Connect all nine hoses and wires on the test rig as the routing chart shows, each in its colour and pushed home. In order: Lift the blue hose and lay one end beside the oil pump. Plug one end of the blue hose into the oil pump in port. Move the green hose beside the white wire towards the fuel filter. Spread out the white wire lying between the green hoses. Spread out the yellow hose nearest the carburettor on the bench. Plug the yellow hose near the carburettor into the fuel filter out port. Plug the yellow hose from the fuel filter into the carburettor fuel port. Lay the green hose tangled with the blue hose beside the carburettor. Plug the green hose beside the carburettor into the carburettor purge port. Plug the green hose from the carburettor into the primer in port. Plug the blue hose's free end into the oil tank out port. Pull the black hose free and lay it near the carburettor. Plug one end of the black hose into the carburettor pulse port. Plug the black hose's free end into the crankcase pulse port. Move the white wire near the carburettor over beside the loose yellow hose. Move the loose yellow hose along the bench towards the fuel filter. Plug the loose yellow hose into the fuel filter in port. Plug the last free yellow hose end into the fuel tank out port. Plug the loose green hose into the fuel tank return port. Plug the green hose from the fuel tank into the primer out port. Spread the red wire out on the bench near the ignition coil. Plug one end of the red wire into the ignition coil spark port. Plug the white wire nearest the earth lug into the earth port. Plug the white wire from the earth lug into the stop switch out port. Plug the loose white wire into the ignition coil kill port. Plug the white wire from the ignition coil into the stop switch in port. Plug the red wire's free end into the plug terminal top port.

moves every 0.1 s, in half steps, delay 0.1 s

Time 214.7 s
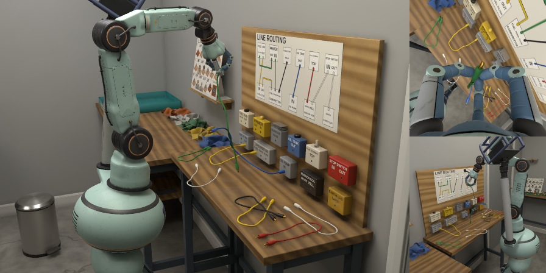C518 R515570685534586539575500434009t500485632i508507630m491508630e421527614

R500472502505506495500
hold
hold
R502500500
hold
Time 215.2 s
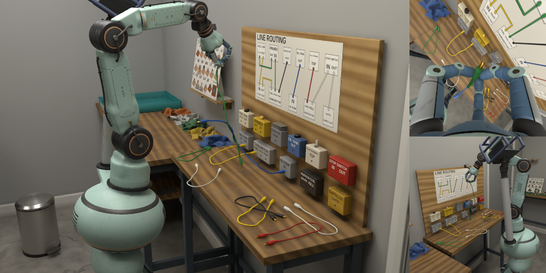C518 R515561686541582541571500429009t500485632i508507630m491508630e419527612

R500500500
hold
hold
hold
hold
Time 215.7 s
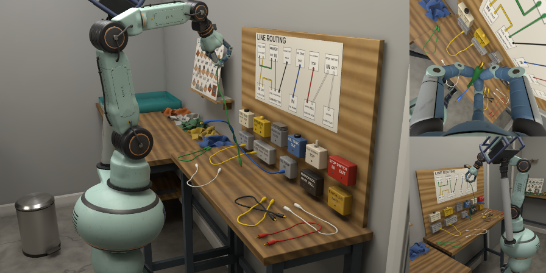C518 R515561686541582541571500429009t500485632i508507630m491508630e419527612

hold
hold
hold
Rt500508495m504492494
hold
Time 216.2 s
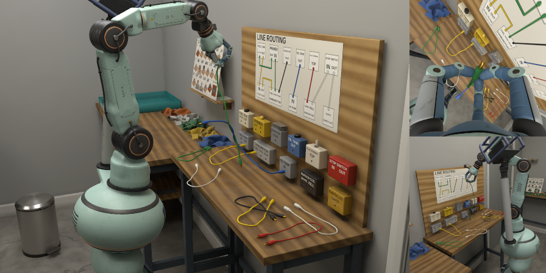C518 R515561686541582541571500429009t500485632i508507630m491508630e419527612

hold
hold
hold
Ri497494497
hold
